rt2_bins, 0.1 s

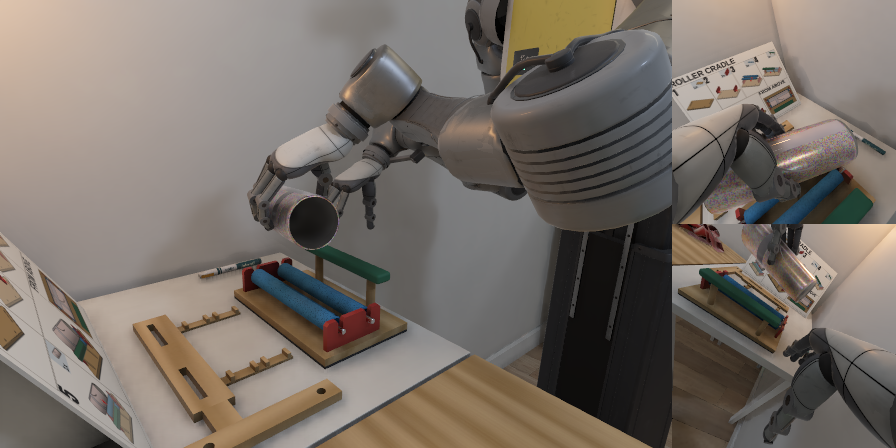R 369 -240 81, 9 3 -100, 94 34 10, 104, tips 9 -10 133, 25 112 135, 7 113 135, -11 113 131. L 531 -31 180, 3 -34 -94, -99 -15 2, 68, tips 12 -10 134, 25 -94 135, 7 -94 135, -11 -93 131. Base. Camera 635 615 351, -25 -93 -28, -97 26 1

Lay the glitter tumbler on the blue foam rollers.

0 128 128 128 128 128 128 0 128 128 128 128 128 128 128 128 128 128 128 128 126 129 122 124 133 134 124 128 128 128 128 128 128 128 128 128 128 128 128 128 128 128
